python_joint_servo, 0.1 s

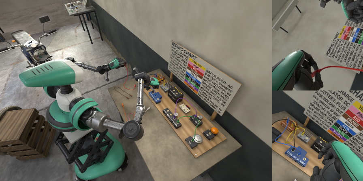R joints 105 75 -76 113 72 -81 54, 532 -316 224, 2 9 -100, 97 -25 0, 11, tips 17 28 106, 18 66 108, 6 43 74, -10 40 66, -21 39 60. L joints 96 50 -89 124 -25 -40 76, 573 -4 291, 91 -26 -32, -11 59 -80, 0, tips 18 -37 105, 19 -57 107, 6 -45 63, -10 -43 56, -22 -42 51. Torso joints 205. Base. Camera -48 -790 984, 46 52 -72, 69 -72 -8
right.servo_j([1.839, 1.307, -1.327, 1.965, 1.263, -1.411, 0.935])
right.gripper.move(0.011)
right.move_thumb(0.017, 0.028, 0.106)
right.move_index(0.018, 0.066, 0.108)
right.move_middle(0.006, 0.043, 0.074)
right.move_ring(-0.010, 0.040, 0.066)
right.move_little(-0.021, 0.039, 0.060)
left.servo_j([1.668, 0.875, -1.559, 2.160, -0.441, -0.703, 1.318])
left.gripper.move(0.000)
left.move_thumb(0.018, -0.037, 0.105)
left.move_index(0.019, -0.057, 0.107)
left.move_middle(0.006, -0.045, 0.063)
left.move_ring(-0.010, -0.043, 0.056)
left.move_little(-0.022, -0.042, 0.051)
torso.move(0.205)
base.move(0.000, 0.000, 0.000)

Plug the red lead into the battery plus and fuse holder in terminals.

right.servo_j([1.837, 1.307, -1.328, 1.964, 1.262, -1.410, 0.934])
right.move_thumb(0.017, 0.028, 0.107)
left.servo_j([1.635, 0.904, -1.455, 2.099, -0.709, -0.528, 1.467])
left.move_thumb(0.020, -0.052, 0.096)
left.move_index(0.023, -0.041, 0.095)
left.move_middle(0.006, -0.044, 0.064)
left.move_ring(-0.011, -0.043, 0.055)
left.move_little(-0.021, -0.042, 0.051)
